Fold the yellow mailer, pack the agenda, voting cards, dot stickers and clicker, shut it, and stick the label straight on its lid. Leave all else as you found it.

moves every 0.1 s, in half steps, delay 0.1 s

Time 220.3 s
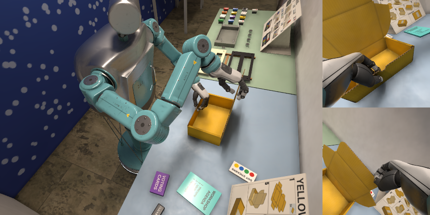C549 R547624372506600497595493469008t521564611i521587625m504587625e479612331 L528688411481594472418500557000t516461624i523448625m505450624e511677503

Li497516492
Lt500469484i498518491m501511494
R502502498 Li499519490m503508497
R502506498500500502500 Li498518491m503507497
R502510498 Li497516492
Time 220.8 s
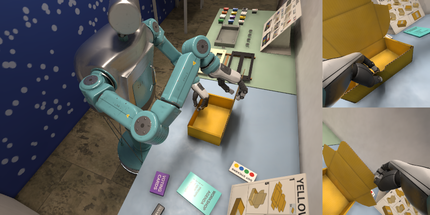C549 R547625372506600497595493469008t521564611i521587625m504587625e478612331 L528688411481594472418500557000t514461624i522448625m502450624e511678503

R502510500 Li497515493m502511494
R502510500
R502512498 Li496513494m500514492
R502512496502500502500 Li495511495m497517489
R502512496
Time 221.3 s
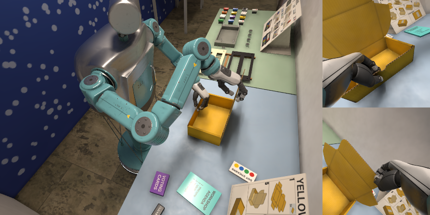C549 R547627372505600497595494469008t521564611i521587625m504587625e478614331 L528688411481594472418500557000t516461624i524448625m506450624e511678503

R502512498500500500500 Li497516492m500513493
Li498517491m501512494
Li499519490
Li500521489m501511494
Li500520490m503507497
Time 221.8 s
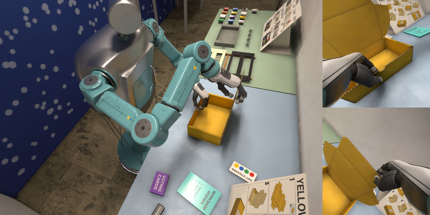C549 R547629372505600497595494469008t521564611i521587625m504587625e478615331 L528688411481594471418500557000t514461624i520448624m502450624e511678503

R502502498 Li499518491
R502508498 Li498517492
R504516499 Lt500469484i499518490m502510494
R504526499502500502500
R506534499 Li498518491m501512493
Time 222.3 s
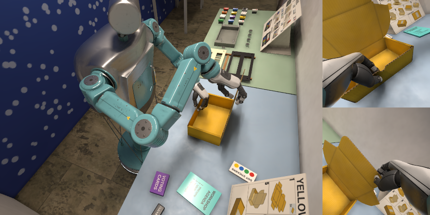C549 R547631372505600497595495469008t521564611i521587625m504587625e478616330 L528688411481594472418500557000t515460624i521448624m505449625e511678503

R504534499 Li499518491m500514493
R504532499498500498500
R502524498495500493500 Li498516492m501512493
R500514500494500487500
R498508502490500481500 Li499519490m501510494
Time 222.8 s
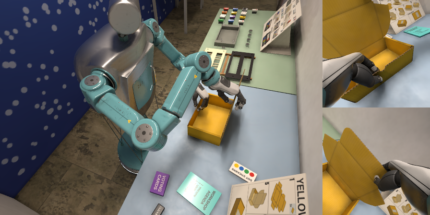C549 R548638371508600496595492470008t521564611i521587625m504587625e476621329 L528688411481594471418500557000t514460624i518448624m502450625e511678503

R498508502489500478500e486506486 Li501523488m503507497
R498508502489500478500t499501500i500499501
R498508502489500478500t499502500i500498501 Li499519491
R498508502489500478500t499503500i500497502 Li498517492m502510495
R498510502489500478500t499504499i500496501 Lm501511494
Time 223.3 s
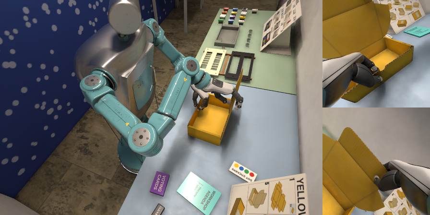C549 R547639372527595486591470471009t520563612i521588626m504587625e473623326 L528688411481594472418500557000t515460624i521448625m504449625e511678503

R500510500489500478500t500506497i500495500
R500510500489500478500 Li498518490
R500512500489500478500 Lt499469485m503507497
R498512500487500478500
R498512500487500478500 Li497516492m503508496
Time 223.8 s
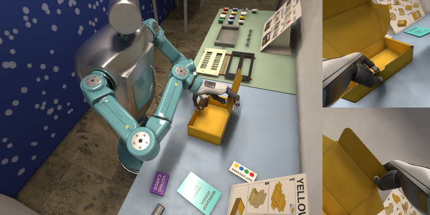C549 R547640372545586477583450475007t520564613i521585626m504587625e471628325 L528688411481594472418500557000t515460624i523448624m502449625e511678503

R500512500489500478500 Li497515493m502510494
R500512498489500478500 Lt499469484m501512494
R500512498487500478500e492512497
R502510498488500480500 Li496513494m502511494
R502508498492500487500 Lm503507496
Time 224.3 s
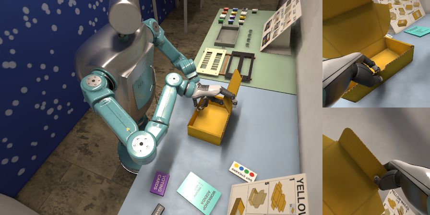C549 R547642372559575469573434481007t520564613i521585626m504587625e469631325 L528688411481594472418500557000t515460624i524448625m501450625e511678503

R502506498495500493500 Li496514493m502511494
Li496516492m499516490
Lm500515491
Lt499469484i495513494m499516490
Li493508497m501511494
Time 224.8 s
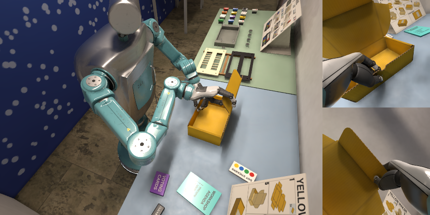C549 R547642372563570467569429483007t520564613i521585626m504587625e469632325 L529688411481594472417500556000t516461624i527449624m503450624e511678503

Li494510495m502509495
R504504499500500498500 Lt499469485i497517492
R504506497497500494500 Lt500470485i498519490
R502508496494500487500 Li498520490m500514492
R502510496490500481500 Li500521489m500516491
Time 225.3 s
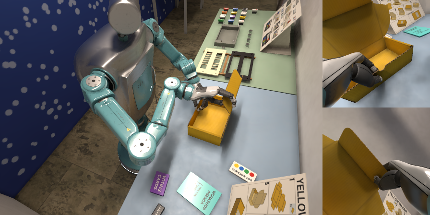C549 R547642372565568466567427484007t520564613i521585626m504587625e468633325 L528688411481594472418500557000t515460624i519447624m506449625e511678503

R502512498487500476500
R502514498485500474500 Li498518491m500514492
R502514498485500474500e496518503 Lm502511494
R502514498485500472500
R502512496485500472500 Li499519491m500515492
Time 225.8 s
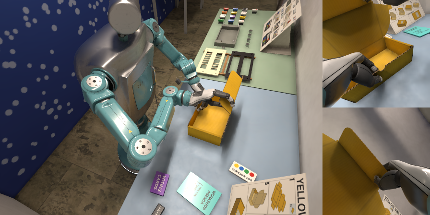C549 R547644372577548459550414493007t520564613i521585626m504587625e467638326 L528688411481594472418500557000t515460624i521448624m507449625e511678503

R502512498485500472500 Lm498518489
R502512498485500472500e501516508
R504514499485500474500 Li499520490m501513492
R504512497487500474500 Lm501512494
R504510497489500478500 Lm502510495
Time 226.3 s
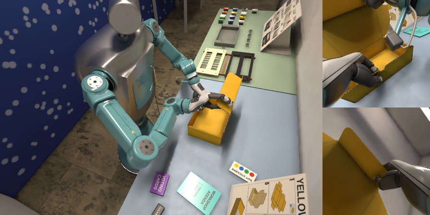C549 R547646371585526455530405504007t521564613i521585626m504587625e467642328 L528688411481594471418500557000t514460624i520448625m503450625e511678503

R502506498492500485500 Li498519490m502509496
R502504498495500491500 Lm501513492
Li498518491m501512493
Li497516492m502510495
hold
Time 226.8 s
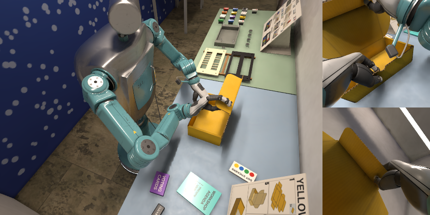C549 R548647371588513454519402509007t520564613i521585626m504587625e467645329 L528688411481594472418500557000t515460624i522448625m504449625e511678503

Li498517491m501512493
Li497516492
R502500498500500500500t500500499i500501500 Li498517491m501513492
R502498498503500504500 Li499520490m499516490
R502496498506500513500t500499500
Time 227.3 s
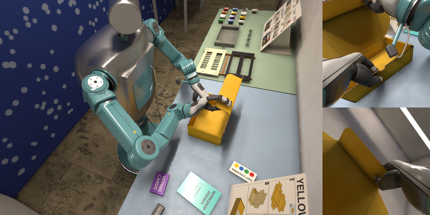C549 R548646371588514454520402509008t521564613i521586626m504587625e467645329 L528688411481594472418500557000t515460624i519448624m505449625e511678503

R502494498511500522500m500502500e499482490 Li499520489m501513492
R502492498515500528500t500499501i500501500m500503500 L500514502i498518491
R500490498514500530500t500498501i500502500m500504500 Li497517492m501512494
R500490498514500530500t498488504i500506500m500506500 Lm503507497
R502490498516500530500t496464509i500511500m500510500
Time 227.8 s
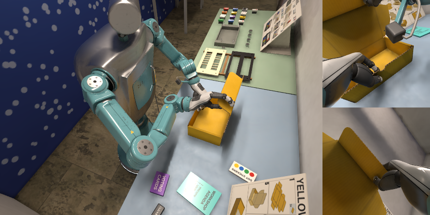C549 R548645371581541457544410497016t520560615i521590625m504591625e467640326 L528688411481594472418500557000t516460624i524448625m504449625e511678504

R502492500516500530500t496456510i500515499m500514500e507474493 L500514500i496514493m501512493
R502490498516500530500t497451507i500514498m500512500
R502490496516500530500t498463503i500511496 Lm500514492
R499488490515500528500t499471499i500506496 Lm499516490
R492488483513498524500t499482498
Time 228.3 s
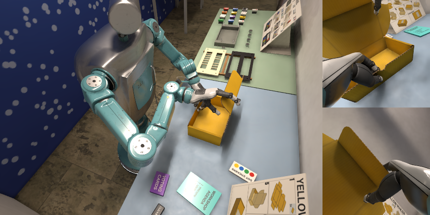C549 R547643371566567465566427485094t516498625i521608623m504606625e468633324 L528688411481594472418500557000t516460624i524448625m505449625e511678504

R480484469508496515500t500490498i500502499 Li496515493m500514491
R471484458505494509500t500495499i500499500e449474459 L500516500m501512494
R472490448503488504500i500498501 L500516500i497517492m501511494
R476498447504482502500 Li499520489
R480508447506474501500
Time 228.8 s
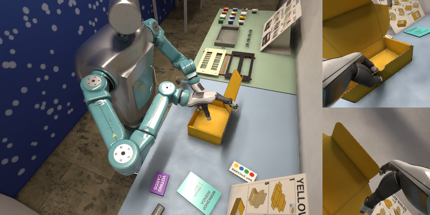C549 R540640360563574474573433487096t515488623i521605625m504606625e452628314 L528688411481594471418501557000t514460624i521448625m501450625e511678504

R484510450506468501500 Li498519490m503507496
R488512452506466501500 L500518502
R488512454506466501500 Lt499470485i498517491m503508496
R487514456508464501500 Lt499470485i497517492m502511494
R488514454508464501500
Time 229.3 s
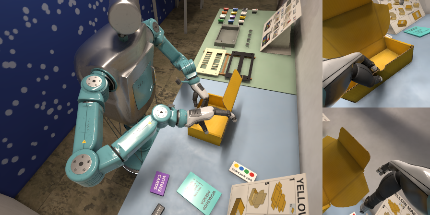C549 R537643350566575495575434504096t515488623i521606624m504606625e430624308 L528688411481594471418501557000t515460624i521448624m504449625e511678504

R490516454506464501500 Li498518491m501513492
R493514457506464501500 L500518500i497516492m500514492
R496514465506468499500
R502512472506476497500 Li499521489m502510495
R503516476504476499500e520450501 Lt505468483i503519490m502511494
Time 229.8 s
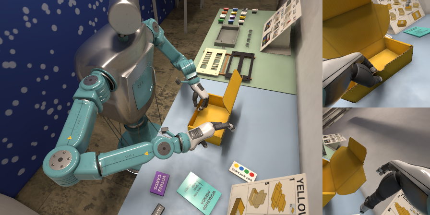C549 R534646340564574521570433524096t515488623i521606624m504606625e419613307 L528688411481594471418501557000t514460624i517448624m504449625e511678504

R505528478502472500500
R506540485502468502500
R510546487502466502500 Lm496513493
R514548488502464500500e562514504
R513548490502464498500
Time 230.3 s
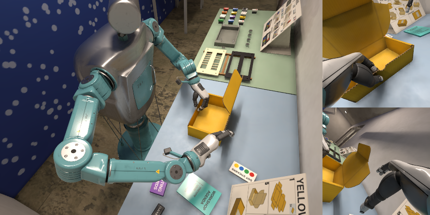C549 R535654336557573537561432540096t515488623i521606624m504606625e428609307 L529689411481594472418501557000t517460624i520449624m508449625e510677504

R515548492502464500500
R517542494500466498500 L498518500t503468483m497511494
R519546496500466498500
R522552503502468498500
R527558509502472498500 L498520500
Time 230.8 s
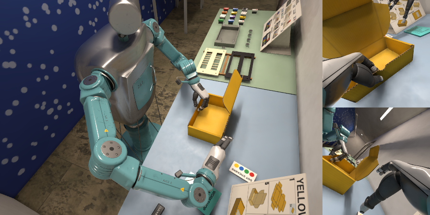C549 R539666335543572554544430556096t515488623i521606624m504606625e448616311 L529689411481594471418501557000t517460624i520449624m508449625e511678504

R524552515502478498500
R520540515502484500500
R511522507
R506508503
hold
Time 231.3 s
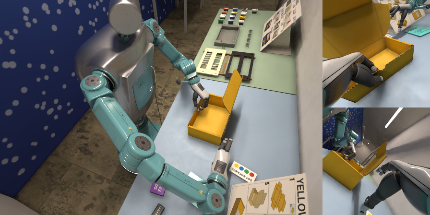C549 R543676339535571562535429561096t515488623i521606624m504606625e465629321 L528689411481594471418501557000t517460624i520448624m508449625e511678504

hold
R496502499
R490502503
R483500508500502500500
R478500511500506500500
R476500513500508500500
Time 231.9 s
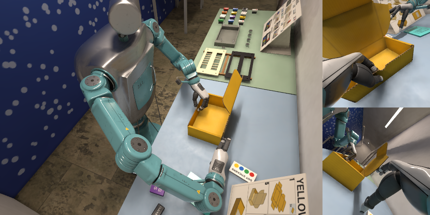C549 R541676340535571561536429561096t515488623i521606624m504606625e462627319 L528689411481594471418501557000t517460624i520448624m508449625e511678504

R474500515500508500500
R476498517500508500500
R477498519500510500500
R481498522500510500500
R483500524500508500500i502501500
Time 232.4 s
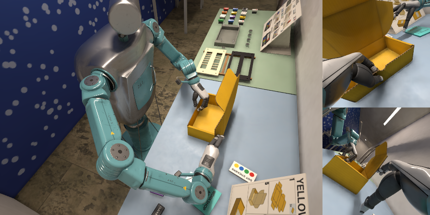C549 R534676344541571558542429557096t515488623i520605624m504606625e448622311 L528689411481594471418501557000t517461624i520449624m508449624e511678504

R485502526500510500500
R486502529500512500500
R488502531500512500500i503501500
R490502531500512500500i503502499
R494502533498514500500
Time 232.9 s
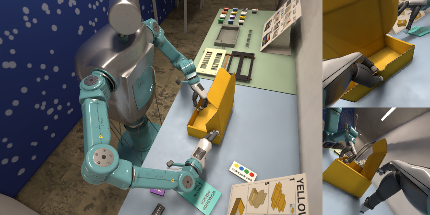C549 R530675350547570553547429553096t515488623i520605624m504606625e440621309 L528689411481594471418501557000t517461624i520449624m508449624e511678504

R497502536498516500500i504503499
R499502536500518500500
R500502534500518500500i504504499
R500502528500514500500
R503502521500510500500
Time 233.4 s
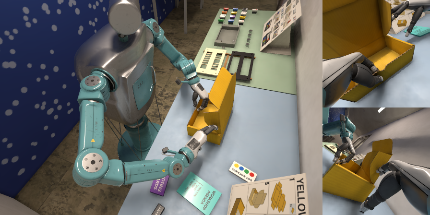C549 R529675359555571544555429544096t515488623i522605624m504606625e431625308 L528689411481594471418501557000t517461624i520449624m508449624e511678504

hold
hold
Ri500502499
hold
hold
